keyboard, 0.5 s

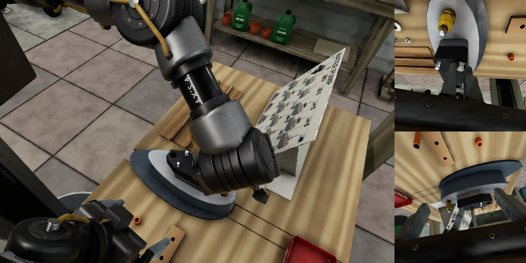R -85 476 158, 35 81 47, -80 0 60, 110. L 43 521 290, -32 88 34, -73 0 -68, 12. Base. Camera 1468, 4 77 63, 100 -5 0

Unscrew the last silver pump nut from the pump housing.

L> q22 x12
